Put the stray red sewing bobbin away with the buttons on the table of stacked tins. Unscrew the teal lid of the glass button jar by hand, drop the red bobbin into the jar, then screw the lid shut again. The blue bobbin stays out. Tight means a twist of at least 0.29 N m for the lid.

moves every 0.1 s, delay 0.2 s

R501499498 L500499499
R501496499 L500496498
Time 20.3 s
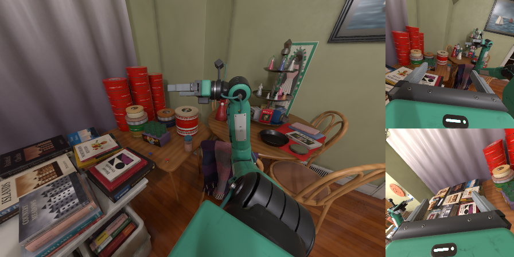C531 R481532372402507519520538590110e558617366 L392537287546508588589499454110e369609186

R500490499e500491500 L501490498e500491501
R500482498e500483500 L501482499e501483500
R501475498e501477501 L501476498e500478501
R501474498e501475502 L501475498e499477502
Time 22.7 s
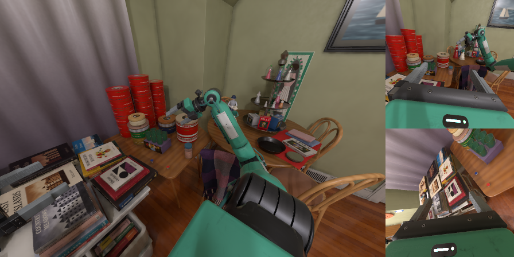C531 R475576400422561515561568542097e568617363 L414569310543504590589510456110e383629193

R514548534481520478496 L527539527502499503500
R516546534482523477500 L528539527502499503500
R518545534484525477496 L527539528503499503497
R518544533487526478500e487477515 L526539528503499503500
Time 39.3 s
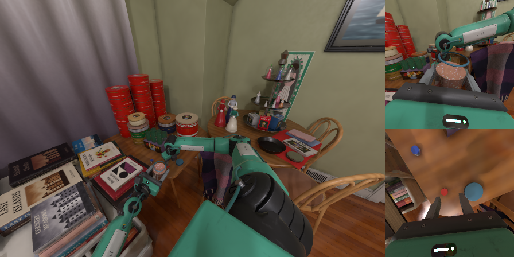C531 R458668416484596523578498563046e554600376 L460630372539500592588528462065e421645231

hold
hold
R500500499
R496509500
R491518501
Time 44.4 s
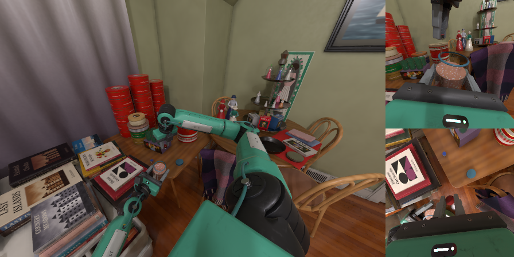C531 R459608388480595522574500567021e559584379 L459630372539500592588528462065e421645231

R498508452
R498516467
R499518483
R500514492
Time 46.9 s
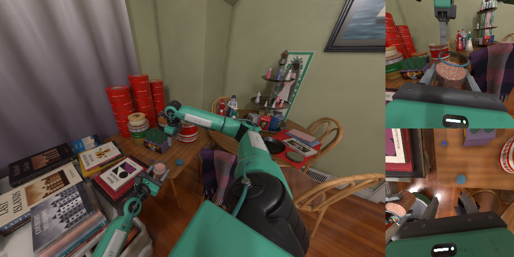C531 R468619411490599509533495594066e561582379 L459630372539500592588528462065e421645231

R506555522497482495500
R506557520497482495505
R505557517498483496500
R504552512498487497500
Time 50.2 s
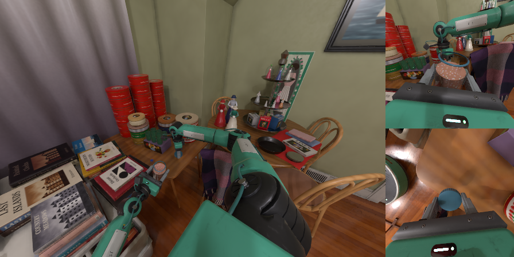C531 R471655425498600502470497595056e554593378 L459630372539500592588528462065e421645230

R495443471502477501500
R494443469502477501500
R493448464503477501500
R492455457504477500500
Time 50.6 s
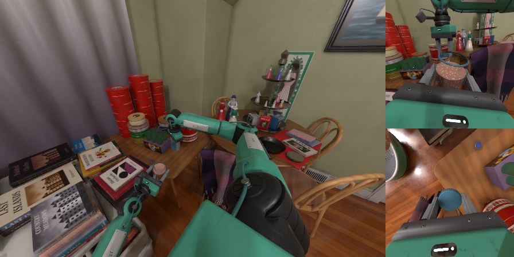C531 R469630415495600506440492580056e559584379 L459630372539500592588528462065e421645230

R491464450504477500500
R489474444503477500500
R488485439503477499500
R488494439504478499500
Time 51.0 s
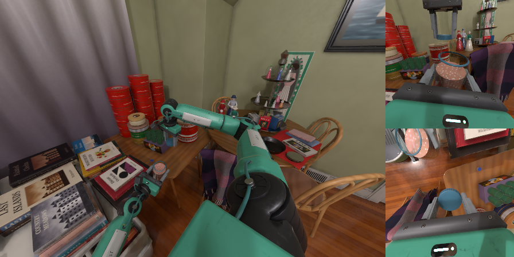C531 R466610397491599510417487554056e560580380 L459630372539500592588528462065e421645231

R490500445503481500500
R491504455503484500500
R492508468502487499500
R494511480501489499500
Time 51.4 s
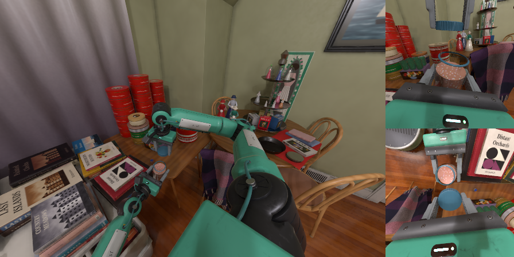C531 R461607372488599513404486524056e554581381 L460630372539500592588528462065e421645231

R496511491502484498500
R498509497503478498500
R500507499503476497500
R501505499503475497500
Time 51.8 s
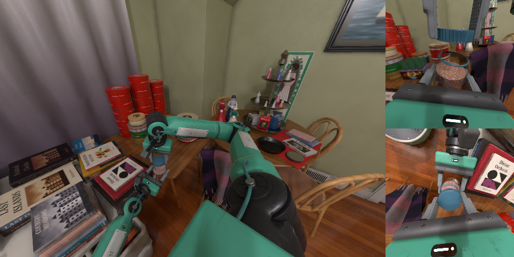C531 R459611363488598513401487502056e550585382 L460630372539500592588528462065e421645231

R502503497503475497500
R503502496504475497500
R503502496505475498500
R502502497507475499500
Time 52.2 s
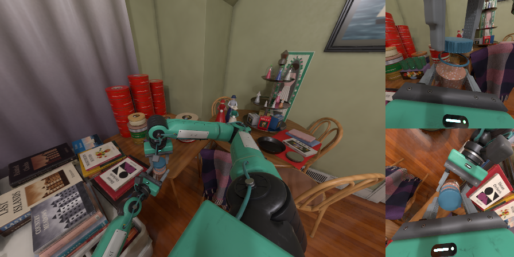C531 R459614363487598513407493464056e551584381 L460630372539500592588528462065e421645231

R501502498509475499500
R500502499509477500500
R499504501506485501500
R498505502503495502500
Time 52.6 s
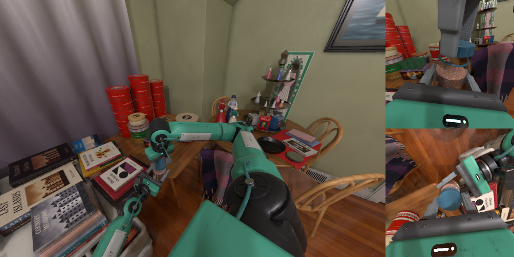C531 R459616362484597518427501431056e554583381 L460630372539500592588528462065e421645231

hold
R499500499
R499500499
hold
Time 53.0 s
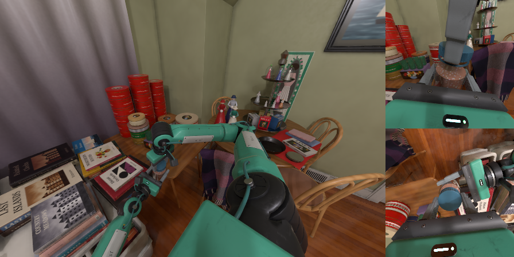C531 R459617363479596521437504422056e556583380 L459630372539500592588528462065e421644231

R500500499500503501500
R499500499498515503500
R499500499495529507500
R499501500492540510500e500502499
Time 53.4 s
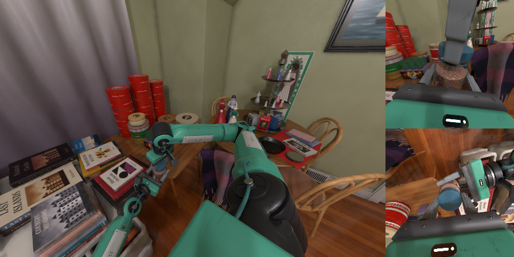C531 R459617363480596522436504423056e556583380 L459630372539500592588528462065e421644231

R499501500491547511500
R499500500491550511500
R499500500490551511500
R499501500491551511500
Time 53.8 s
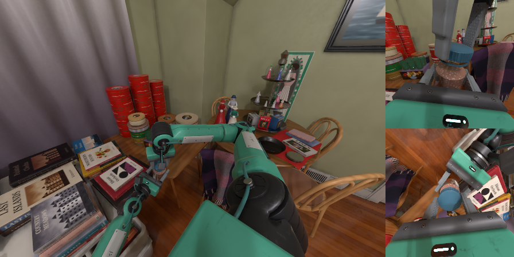C531 R459617363479596521406487468056e555584380 L459630372539500592588528462065e421644231

R499501500491551511500
R499500500490551511500
R500501500490551511500
R500501500490550511500
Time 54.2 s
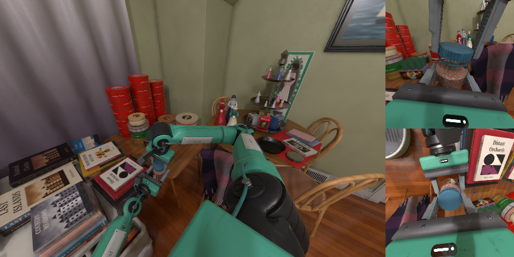C531 R458617363479595521415471544056e555587380 L459630372539500592588527462065e421644231

R500501500490551511500
R500501500490551510500
R500501500490551510500
R500501500490551511500e499506499
